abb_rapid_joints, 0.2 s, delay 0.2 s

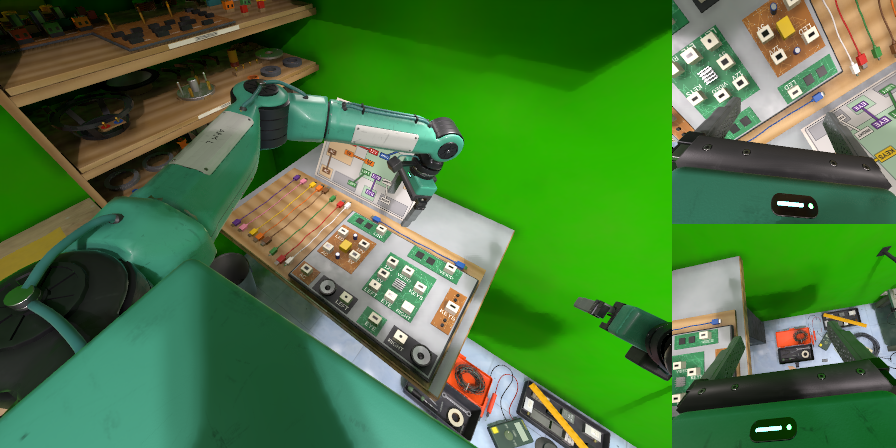R joints 99 66 -113 138 39 -73 -90, 512 -284 257, 64 -7 -77, -10 -99 0, 110. L joints 88 26 -100 81 89 -94 7, 638 164 191, -14 23 -96, 75 66 5, 110. Torso joints 764. Base. Head 32 50. Camera 122 40 711, 54 34 -77, 53 -85 0
T_ROB_R: MoveAbsJ [98.6,65.8,-113.3,138.4,39.2,-73.1,-90.1], vmax, fine, tool0;
T_ROB_R: g_MoveTo 110.0;
T_ROB_L: MoveAbsJ [88.0,25.5,-100.3,80.8,88.9,-93.9,7.3], vmax, fine, tool0;
T_ROB_L: g_MoveTo 110.0;
Set_torso [764.2];
Set_base [0.0,0.0,0.0];
Set_head [32.1,49.8];

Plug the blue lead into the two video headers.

T_ROB_R: MoveAbsJ [98.8,65.9,-113.1,138.5,39.6,-73.2,-90.3], vmax, fine, tool0;
T_ROB_L: MoveAbsJ [92.6,24.7,-108.7,79.2,88.8,-96.0,2.8], vmax, fine, tool0;
Set_torso [761.3];
Set_head [32.1,49.7];
